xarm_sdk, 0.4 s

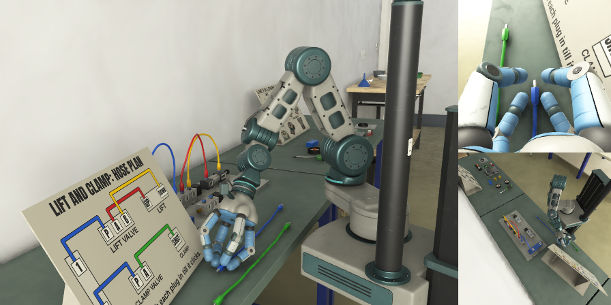R 240 361 29, -26 66 -71, 84 -21 -50, 35, tips 0 -27 157, 27 0 157, 0 27 157, -27 0 157. Base. Camera -464 916 521, 74 -62 -26, -65 -76 -3
arm.set_servo_cartesian([239.5, 361.1, 28.9, -144.8, -29.8, 56.7])
arm.set_gripper_position(186)
arm.move_thumb(0.0, -27.2, 157.4)
arm.move_index(26.8, 0.0, 156.8)
arm.move_middle(0.0, 27.0, 156.9)
arm.move_ring(-27.4, 0.0, 156.7)
base.move(0.0, 0.0, 0.0)

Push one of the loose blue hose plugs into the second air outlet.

arm.set_servo_cartesian([239.9, 360.4, 23.1, -144.9, -29.8, 56.7])
arm.set_gripper_position(89)
arm.move_thumb(0.0, -19.6, 154.7)
arm.move_index(18.2, 0.0, 153.5)
arm.move_middle(0.0, 17.7, 153.9)
arm.move_ring(-17.9, 0.0, 153.7)
base.move(0.1, 0.0, 0.0)
